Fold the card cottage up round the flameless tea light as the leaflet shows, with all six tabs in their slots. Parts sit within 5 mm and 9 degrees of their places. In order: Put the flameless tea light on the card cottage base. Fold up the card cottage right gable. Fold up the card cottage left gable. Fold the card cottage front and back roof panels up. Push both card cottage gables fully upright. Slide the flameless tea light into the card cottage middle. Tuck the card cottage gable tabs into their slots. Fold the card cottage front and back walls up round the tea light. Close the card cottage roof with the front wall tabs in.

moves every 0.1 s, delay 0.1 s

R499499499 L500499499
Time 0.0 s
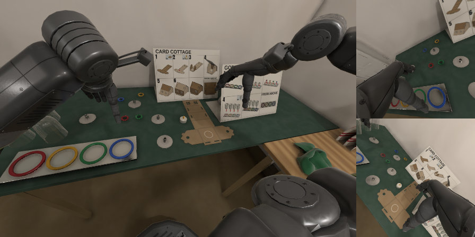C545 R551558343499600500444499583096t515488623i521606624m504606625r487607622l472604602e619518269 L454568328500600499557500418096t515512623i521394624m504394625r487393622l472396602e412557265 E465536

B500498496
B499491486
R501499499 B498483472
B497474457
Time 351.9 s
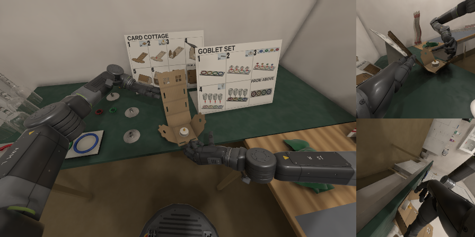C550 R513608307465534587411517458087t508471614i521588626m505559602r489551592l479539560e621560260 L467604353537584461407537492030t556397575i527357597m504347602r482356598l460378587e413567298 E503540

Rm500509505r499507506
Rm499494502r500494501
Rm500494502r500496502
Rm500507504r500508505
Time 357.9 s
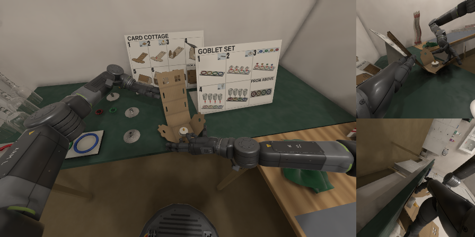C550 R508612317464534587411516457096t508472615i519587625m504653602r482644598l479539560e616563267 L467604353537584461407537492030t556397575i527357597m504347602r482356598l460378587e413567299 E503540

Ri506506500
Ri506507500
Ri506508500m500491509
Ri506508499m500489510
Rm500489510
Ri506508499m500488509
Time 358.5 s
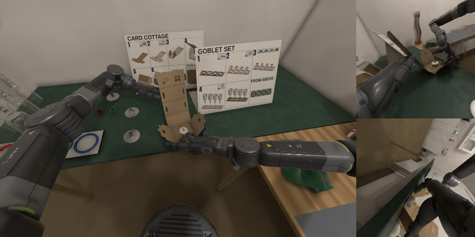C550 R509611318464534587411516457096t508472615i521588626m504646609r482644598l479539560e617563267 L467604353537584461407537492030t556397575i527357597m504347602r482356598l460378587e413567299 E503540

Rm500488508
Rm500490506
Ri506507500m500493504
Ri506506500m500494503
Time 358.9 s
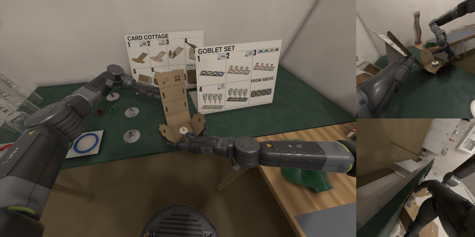C550 R509611318464534587411516457096t508472615i521588625m504631620r482644598l479539560e617563267 L467604353537584461407537492030t556397575i527357597m504347602r482356598l460378587e413567299 E503540

Ri506505500m500495502
Rm499495501
R500504499m499496501
Rm499495501
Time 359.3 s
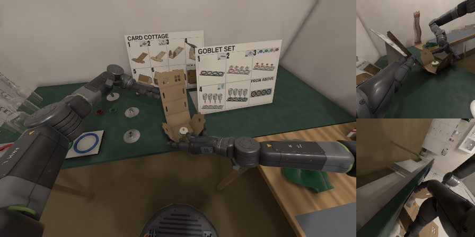C550 R509611318464534587411516457096t508472615i521588625m504626622r482644598l479539560e617563267 L467604353537584461407537492030t556397575i527357597m504347602r482356598l460378587e413567299 E503540

Rm500494501
Rm501494501
Rm501493501
Rm502494502
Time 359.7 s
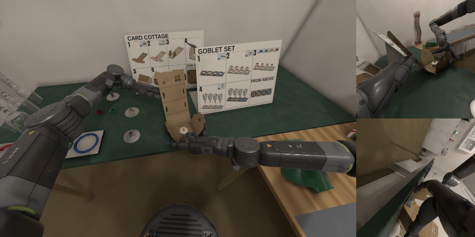C550 R509611318464534587411516457096t508472615i521588625m504619623r482644598l479539560e617563267 L467604353537584461407537492030t556397575i527357597m504347602r482356598l460378587e413567299 E503540

Rt500498499m501496502
Ri505505500m501500501
Rm500503500r500499501
Rm500506499r502490510
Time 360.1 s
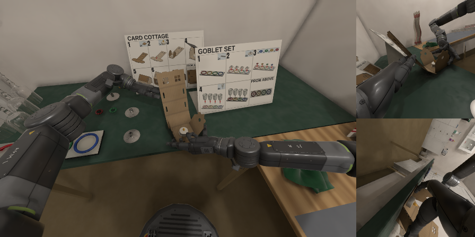C550 R509611318464534587411515457096t508473615i521588625m505617624r482644598l479539560e617563267 L467604353537584461407537492030t556397575i527357597m504347602r482356598l460378587e413567299 E503540

Ri504506500m499505498
Rm499501499r502490509
Rr502489508
Ri505507500r501489508
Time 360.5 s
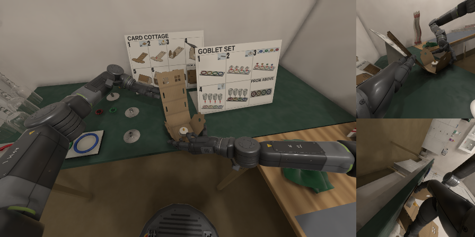C550 R509611318464534587411515457096t508473616i521588626m504622622r484635608l479539560e617563267 L467604353537584461407537492030t556397575i527357597m504347602r482356598l460378587e413567299 E503540

Ri505507499m500498501r501490506
Rm500497501
Ri506508499m500499500r501494503
Rr501494503
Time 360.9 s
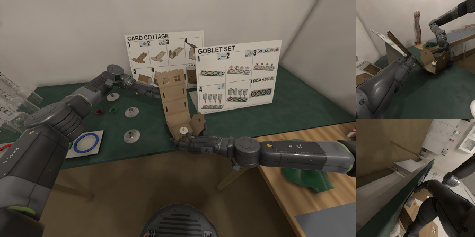C550 R509611318464534587411516457096t508473616i521588625m504620623r486623615l479539560e617563267 L467604353537584461407537492030t556397575i527357597m504347602r482356598l460378587e413567299 E503540

Rr501493503
Rr500495501
Rr499499500
Ri506507500r499505498
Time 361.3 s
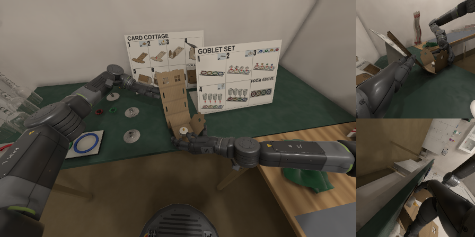C550 R509611318464534587411516457096t508473616i521588625m504620623r487616618l479539560e617563267 L467604353537584461407537492030t556397575i527357597m504347602r482356598l460378587e413567299 E503540

Rt500504502r498508497
Rt501513506r500505498
Rt502516507i506506500r500501500
Rt502513506r501498501
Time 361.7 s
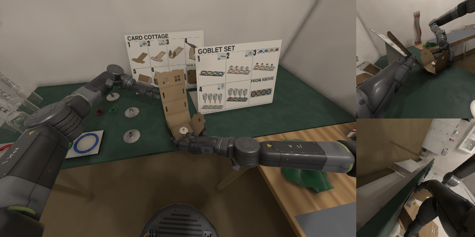C550 R509611318464534587411516457096t509480619i521588626m504620623r485623615l479539560e617563267 L467604353537584461407537492030t556397575i527357597m504347602r482356598l460378587e413567299 E503540

Rt505515505i506506499
Rt508512504r501497501
Rt509510502r501497501
Rt507501500
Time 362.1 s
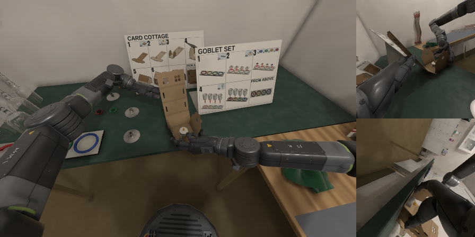C550 R509611318464534587411516457095t514495625i521588625m504620623r486621616l479539560e617563267 L467604353537584461407537492030t556397575i527357597m504347602r482356598l460378587e413567299 E503540

Rt502491497i505506499
Rt495489497r499500500
Rt492493498i505506500r499501500
Rt492498500i504504501r498502499
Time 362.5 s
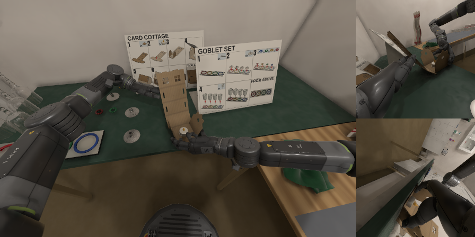C550 R509611318464534587411516457096t517489623i521588625m504620623r486620616l479539560e617563267 L467604353537584461407537492030t556397575i527357597m504347602r482356598l460378587e413567299 E503540

Rt495500500i504502501r499502499
Ri504502501
Rt498501500r501500500
Rt499502500i505503500r501499501
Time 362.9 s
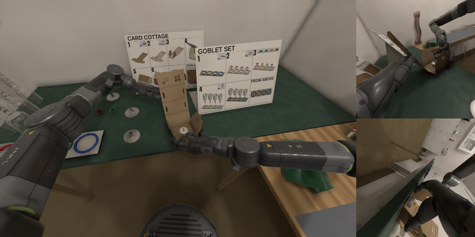C550 R508611318464534587411515457096t511488623i521587626m504620623r485622615l479539560e617563267 L467604353537584461407537492030t556397575i527357597m504347602r482356598l460378587e413567299 E503540

Ri505505499
Rt500502501i505506499
Rt500499500i505507499r500498501
Ri505507499r501498501
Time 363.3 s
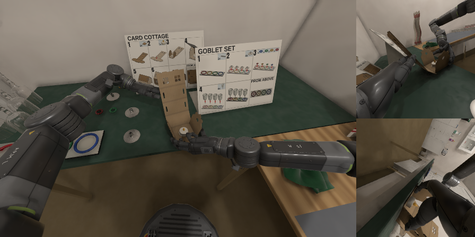C550 R509611318464534587411516457096t510490623i521587625m504620623r486622616l479539560e617563267 L467604353537584461407537492030t556397575i527357597m504347602r482356598l460378587e413567299 E503540

Rt500498499i505508499r501497501
hold
Rt500499500i506506500r500498500
Ri506504500r500500499
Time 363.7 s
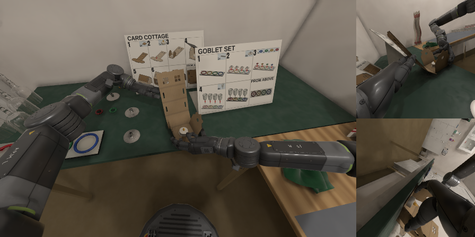C550 R509611318464534587411516457096t510488622i521588625m504620623r486619617l479539560e617563267 L467604353537584461407537492030t556397575i527357597m504347602r482356598l460378587e413567299 E503540

Ri505503501r499502499
Rt500502501i505501501r499503499
Rt501503501
Rt502504501r500500501
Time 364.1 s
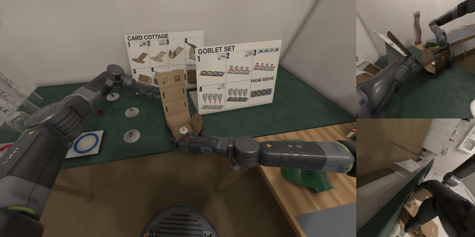C550 R509611318464534587411515457096t510488623i521587626m504620623r486622615l479539560e617563267 L467604353537584461407537492030t556397575i527357597m504347602r482356598l460378587e413567299 E503540

Ri505503500
Rt501501500i505504500
R501504499500501497500t499498500i505505500r500498500 L499500496500499500500
R501503499499502496500t498497499i505507499r501497500 L497501492500497500500e481501492
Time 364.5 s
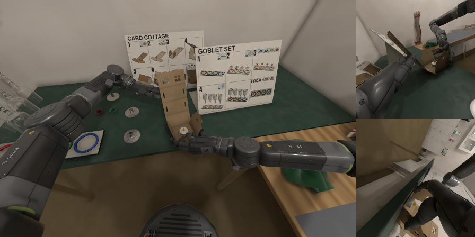C550 R508611318464534587411515457096t512491623i521587626m504620623r486622616l479539560e617563267 L467604353537584461407537492030t556397575i527357597m504347602r482356598l460378587e413567299 E503540

R500503499498502495500 L496501488e476501489
R499502499497502494500i505507499r501498501 L497500487
R498502499497503493500i505507499r500500501e490479516 L501496486
R499502499496503493500t500501500r500501500 L505492484
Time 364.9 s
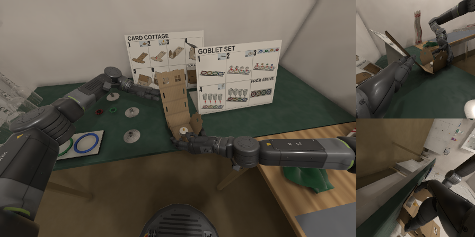C550 R509611318467536587411518458096t511488622i521588625m504620623r487619616l479539560e616560269 L467604349538584462408537490030t556397575i527357597m504347602r482356598l460378587e406567295 E503540

R499502499497503493500t501504501r499502500 L507490481501499499500
R499502499497503493500t502504501r498502500 L508490478
R499503499497503494500t502504501i505505500 L507492477503499500500
R500503499t503503502i505503501r500499500 L508492477504499500500
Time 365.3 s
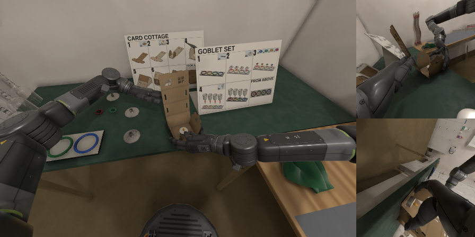C550 R508610318473542587411523461096t512491623i521588625m504620623r485622616l479539560e611551274 L469601342539585463408537489030t556397575i526357597m504347602r482356598l460378587e396567290 E503540

Rt503503502i505501501 L507495478505498500500
Rt503504501 L507497479504498500500e482496486
Rt502502500i505502501 L506498480504498501500
Rt500495498i505504501 L506498482505498501500
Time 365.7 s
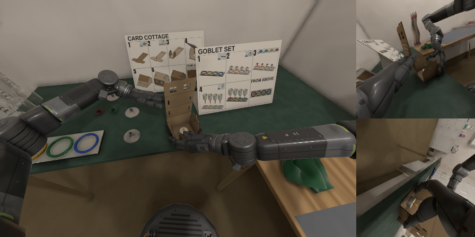C550 R508610317474544586411524461095t516493625i521587626m504620623r486621616l479539560e611550275 L472600334539587470408537489030t556397575i526357597m504347602r482356598l460378587e389566284 E503540

Rt498490497i505505500 L505499486505498500500
Rt498491497i504506499 L503500489
Ri504506498 L502499494501500500500
Ri504505498 L501499497501500500500
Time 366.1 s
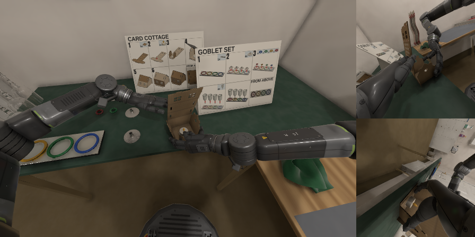C550 R508610318474544586411524461096t515486622i521587626m504620623r486621616l479539560e611551275 L474600330539589475408537489030t556397575i526357597m504347602r482356598l460378587e385566282 E503540

R501504500500501497500i504506498
Ri504506499r501499501
Ri504504501r501498502
Ri504499502r501489505
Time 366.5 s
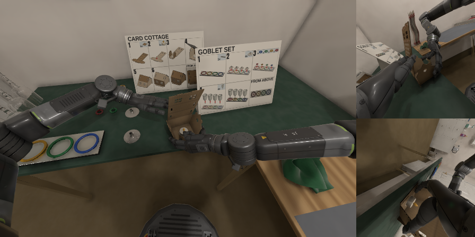C550 R508611318475544586411525462096t514484621i521588624m504620623r486622616l479539560e610550275 L474600329539589476408538489030t556397575i526357597m504347602r482356598l460378587e385566281 E503540

Ri504496502r501488505
Ri504496502
Ri504498501
Ri504501501
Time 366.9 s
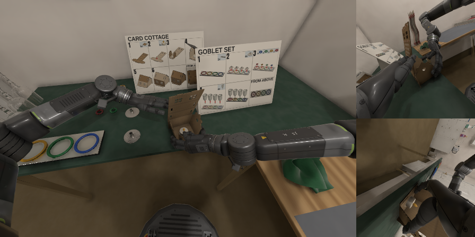C550 R508611317475544586411524461096t514484621i521585626m504620623r487610621l479539560e610550276 L474600329539589476408538489030t556397575i526357597m504347602r482356598l460378587e385566281 E503540

Ri505504500
Ri505507499
hold
Ri505506498
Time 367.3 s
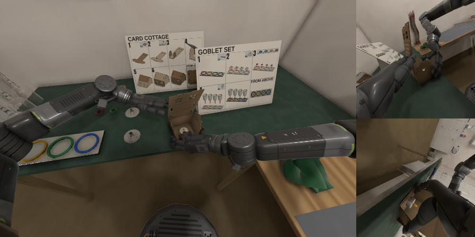C550 R508611318475544586411524461096t514484621i521586626m504620623r487610621l479539560e610550276 L474600329539589476408538489030t556397575i526357597m504347602r482356598l460378587e385566281 E503540

Ri505506498
Ri506507499
hold
Ri505502501
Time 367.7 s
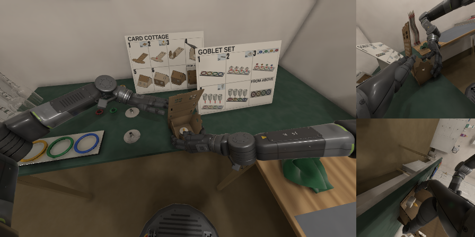C550 R508611318475544586411525462096t514484621i521588624m504620623r487610621l479539560e611550276 L474600329539589476408538489030t556397575i526357597m504347602r482356598l460378587e385566281 E503540

Rt500504502i504499502
Rt498509503i504496502
Rt498514504i504496502r500497501
Rt498518503i504499501
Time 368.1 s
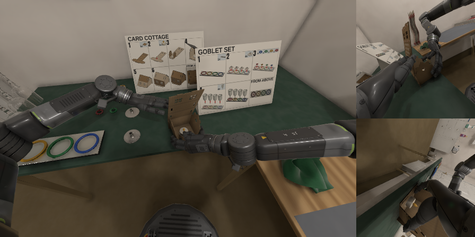C550 R508610317475544586411524462096t513491624i521586626m504620623r487609621l479539560e610550276 L474600329539589476408538489030t556397575i526357597m504347602r482356598l460378587e385566281 E503540

Rt500518503i504502501
Rt501514501i504505499r501497501
Rt501504500i504506498
Rt501491499
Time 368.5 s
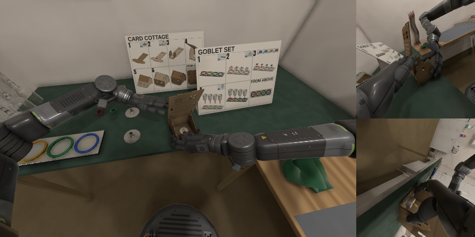C550 R508610318475544586411524462081t512507626i521587625m504620623r488606622l479539560e610550276 L474600329539589476408538489030t556397575i526357597m504347602r482356598l460378587e385566281 E503540

Rt500480496i504506498
Rt500489499i500501501
Rt500494499i500498502
Rt500502501i501495502
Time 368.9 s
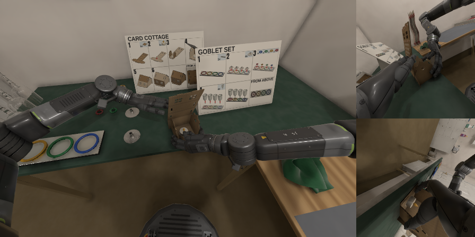C550 R508611318475544586411525462096t513491624i520587625m504620623r488606622l479539560e610550275 L474600329539589476408538489030t556397575i526357597m504347602r482356598l460378587e385566281 E503540

Rt501505501i503498502
Rt501507501i505500501
Rt501506500i506504500
Rt501505499i506506498
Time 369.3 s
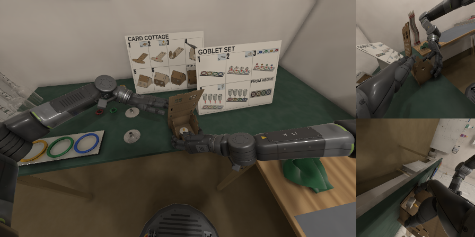C550 R508611317475544586411525462091t513496625i520585627m504620623r488606622l479539560e610550276 L474600329539589476408538489030t556397575i526357597m504347602r482356598l460378587e385566281 E503540

Rt501501499
Rt499496500i506505498
Rt498493500i506507499
Ri506508500
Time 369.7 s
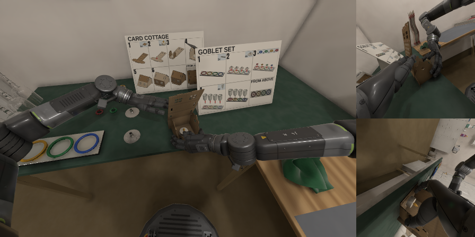C550 R508611318475544587411525462094t514495624i521587624m504620623r488606622l479539560e610550276 L474600329539589476408538489030t556397575i526357597m504347602r482356598l460378587e385566281 E503540

Rt499496499i506505500
Rt499499500i505502501
Rt500501500i505500501
Rt500503501i504498502
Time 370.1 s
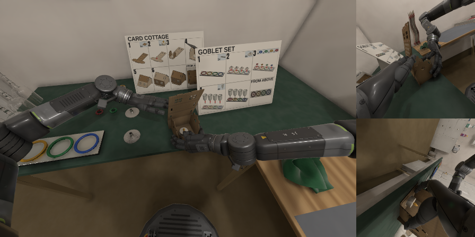C550 R508610318475544587411525462096t513491624i521587625m504620623r488606622l479539560e610550275 L474600329539589476408538489030t556397575i526357597m504347602r482356598l460378587e385566281 E503540

Rt501506501
Rt501507501i504501501
Ri504504500
Ri505506499
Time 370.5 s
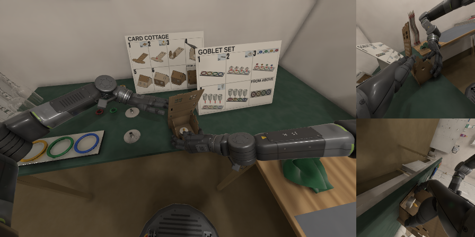C550 R508610318475544586411524462091t513497625i521585626m504620623r488606622l479539560e610550276 L474600329539589476408538489030t556397575i526357597m504347602r482356598l460378587e385566281 E503540

Rt501500500i505508499
Rt501499500
Rt501497499i505509498
Rt501496499i505510499
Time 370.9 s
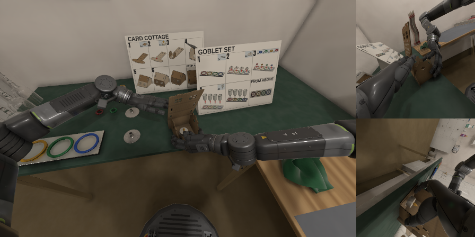C550 R508610318475544586411525462091t514498625i521587625m504620623r488606622l479539560e610550276 L474600329539589476408538489030t556397575i526357597m504347602r482356598l460378587e385566281 E503540

Rt499498500i504510499
Rt499500500i504508500
Ri504507500
Rt499503500i504505500
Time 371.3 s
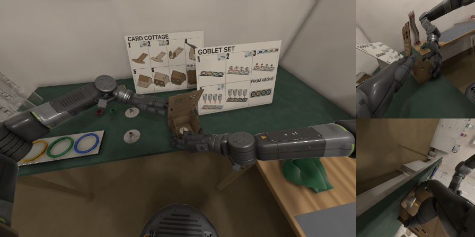C550 R508610318475544587411525462094t514495624i521588625m504620623r488606622l479539560e610550275 L474600329539589476408538489030t556397575i526357597m504347602r482356598l460378587e385566281 E503540

Rt500504500
Ri505504501
Rt500503501i505503501
Rt500500501
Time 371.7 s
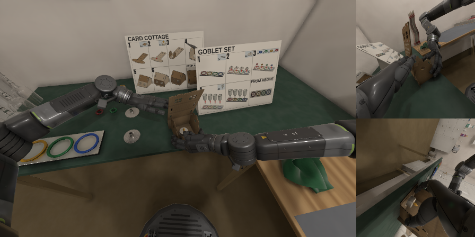C550 R508610318475544586411525462090t514499624i521587626m504620623r488606622l479539560e610550275 L474600329539589476408538489030t556397575i526357597m504347602r482356598l460378587e385566281 E503540

Rt500498501i506505500
Rt499496500i506506499
Rt499496499i506508499
Rt500498499
